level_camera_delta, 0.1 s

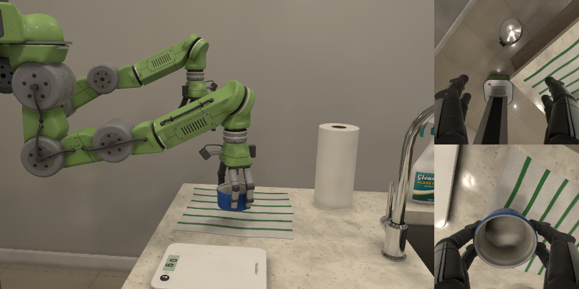R 47 378 924, 1 100 0, -29 0 96, 74, tips 19 -46 147, 18 44 147, -18 42 147, -18 -45 147. L -72 262 1290, 0 100 0, 62 0 -79, 126, tips 18 74 147, 18 -74 147, -18 -74 147, -18 74 147. Camera 456, 0 25 97, 100 0 0

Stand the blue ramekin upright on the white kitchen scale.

R491502445500507501485t500516499i500472495m500472495r500531495 L500500500500500500500
